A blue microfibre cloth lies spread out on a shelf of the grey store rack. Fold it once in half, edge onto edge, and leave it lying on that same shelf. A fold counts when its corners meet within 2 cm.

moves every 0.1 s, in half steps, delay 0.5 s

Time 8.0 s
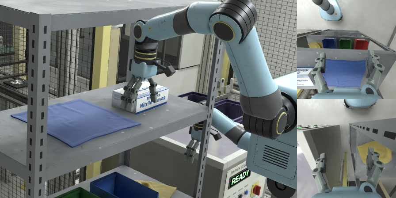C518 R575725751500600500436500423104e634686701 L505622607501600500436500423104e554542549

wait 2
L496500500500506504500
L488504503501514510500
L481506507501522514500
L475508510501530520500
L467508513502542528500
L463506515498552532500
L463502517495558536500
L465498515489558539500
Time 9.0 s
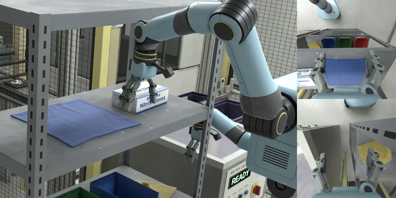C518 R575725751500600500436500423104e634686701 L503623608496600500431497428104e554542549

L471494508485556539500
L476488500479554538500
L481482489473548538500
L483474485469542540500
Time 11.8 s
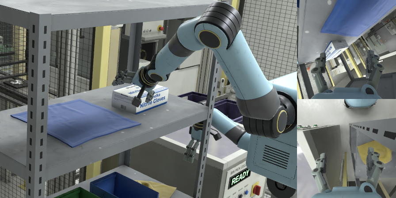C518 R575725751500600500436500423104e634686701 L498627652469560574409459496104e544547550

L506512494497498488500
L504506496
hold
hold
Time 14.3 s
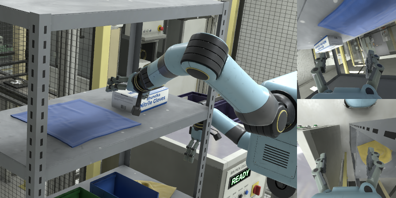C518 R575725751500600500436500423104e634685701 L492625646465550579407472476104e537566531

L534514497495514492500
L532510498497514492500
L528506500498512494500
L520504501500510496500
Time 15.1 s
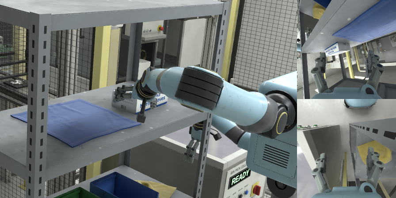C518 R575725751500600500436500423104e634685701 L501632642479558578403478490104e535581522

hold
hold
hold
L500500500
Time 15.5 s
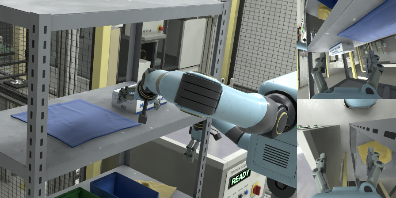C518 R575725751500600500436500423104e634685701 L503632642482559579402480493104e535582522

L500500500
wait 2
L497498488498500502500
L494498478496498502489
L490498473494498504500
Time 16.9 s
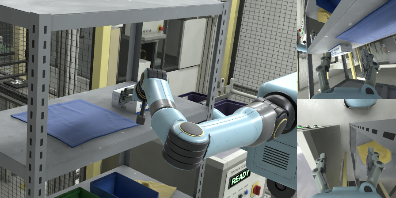C518 R575725751501600500436500423104e634686701 L502632639482559578402479493083e531614518

L473518510489496511485
L477516514487496509500
L479516518486496507500
L486514523486496505500
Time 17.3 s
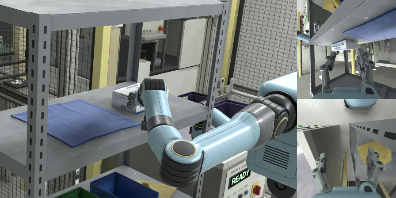C518 R575725751500600500436500423104e634686701 L506635645490550586401490494059e529635525

L490512527486496503500
L498508530484496501500
L504504530484496499500
L510500527486498497500
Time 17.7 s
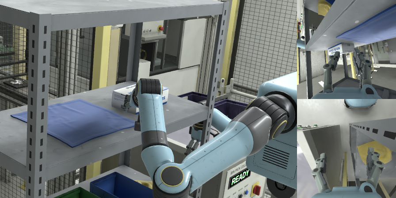C518 R575725751500600500436500423104e634686701 L501638647485555582402483493040e527650536

L512500521490500497500
L509498511494500498500
hold
hold
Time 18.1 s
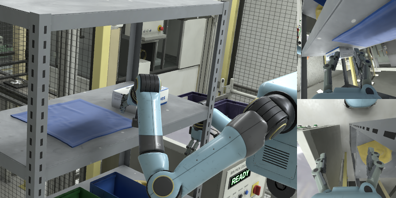C518 R575725751500600500436500423104e634686701 L498641653482562576402480492040e526665560

hold
hold
hold
L500516502496498498500
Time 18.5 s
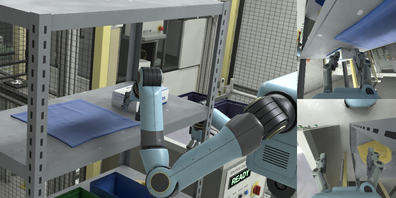C518 R575725751500600500436500423104e634686701 L500641657482568571402482493040e527669577

L500534504492498499500
L500544506490498497500
L500542506492498499500
L500538506494500498500
L500534504498500500490
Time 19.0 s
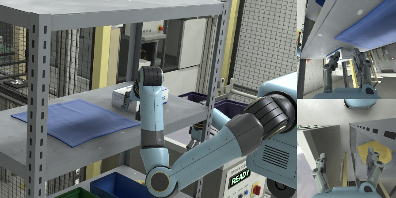C518 R575725751500600500436500423104e634686701 L500641657482568571402482493040e527669578

L496522500498500504500
L492506499499500510480
L488504499499500510500
L488506501498500506490
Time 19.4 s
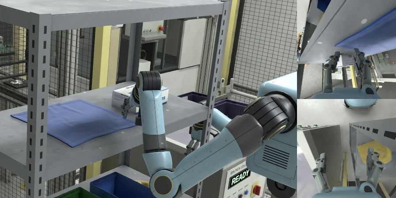C518 R575725751500600500436500423104e634686701 L500649658482572567402483493040e531673582

L488504499
L488504499500500500493
L486504499500500500495
L486504497
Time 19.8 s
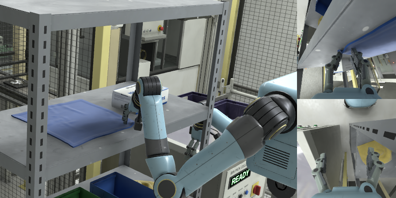C518 R575725751500600500436500423104e634686701 L499653659480573566402479493020e534676582

L490502499
L494500500500498498500
L490488501504494496500
L482474501510488493490
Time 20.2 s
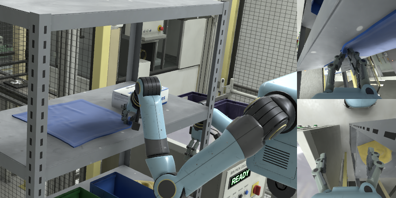C518 R575725751500600500436500423104e634686701 L496653659478572566403476493005e533676582

L474458502510482495500
L466450501506478496500
L460446499506480494500
L460450501507482491500
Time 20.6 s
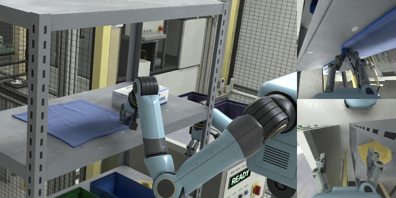C518 R575725751500600500436500423104e634686701 L495652659477572565403476493005e532675581

L474468498508488495500
hold
L502498498
L504498500500500500500
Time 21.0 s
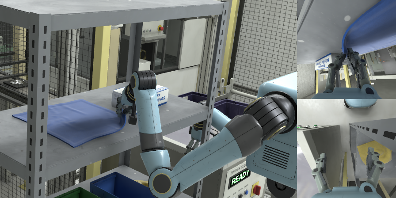C518 R575725751500600500436500423104e634686701 L488644659472570566404481479004e527669585

hold
hold
L500500500
L496496500502496498500
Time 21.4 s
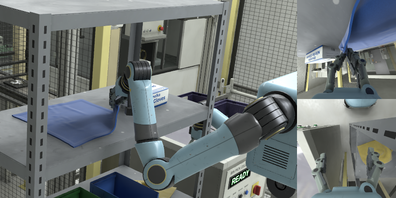C518 R575725751500600500436500423104e634686701 L484638659470568567405485472004e525666585

L486486501506484496500
L472474504507474491500
L456462503509468489500
L446456500511466489500
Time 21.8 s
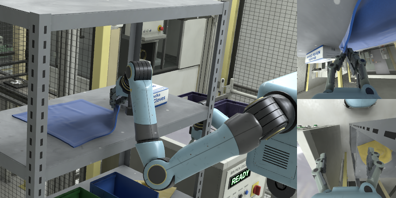C518 R575725751500600500436500423104e634686701 L484638659470568567405485472004e525666585

L439458493511466491500
L437464483509466491500
L436472473509466491500
L435480467511466491500
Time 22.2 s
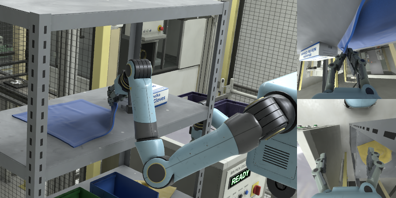C518 R575725751500600500436500423104e634686701 L481636659466567566408490462004e524665588

L437486461511468491500
L438492452509468491500
L444494448509466491500
L450498444511466491500
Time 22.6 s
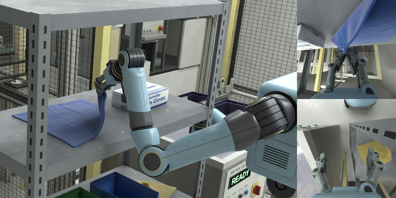C518 R575725751500600500436500423104e634686701 L468627658456566561419500442004e520658593

L457506439511466491500
L467516434509468489500
L477522432509468489500
L487526431509466489500
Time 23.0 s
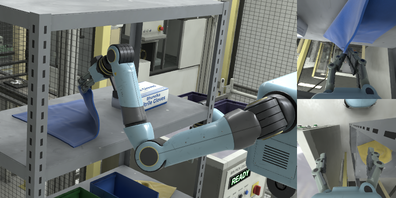C518 R575725751500600500436500423104e634686701 L453624649446565554437512423004e516652587

L495532432511466491500
L503536436511470491500
L511540437509476489500
L520542440507480489500
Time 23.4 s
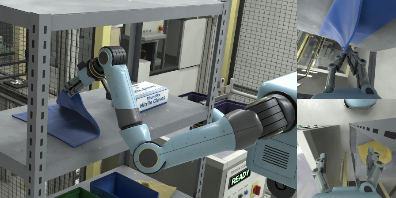C518 R575725751500600500436500423104e634686701 L445626638440565547455521413003e515651579

L528544446506482494500
L533540457502484496500
L522524476
hold
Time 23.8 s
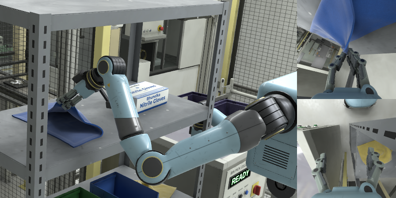C518 R575725751500600500436500423104e634686701 L444632624435566537478530407003e517653564

hold
hold
hold
hold
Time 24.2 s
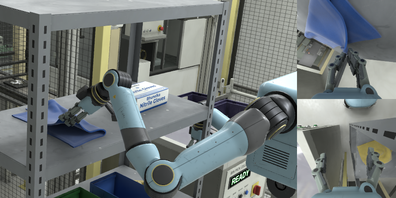C518 R575725751500600500436500423104e634686701 L449641613433568531492535407003e523651544

L501500482502492498500
L495504466506486496500
L495508458506486496500
L497508458506486496500
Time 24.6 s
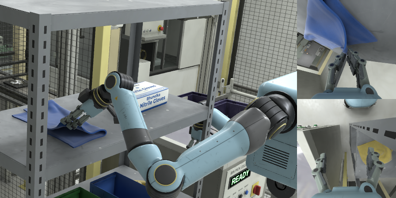C518 R575725751500600500436500423104e634686701 L449643613434569530493534406003e524650542

L500502474
hold
L500500500
hold
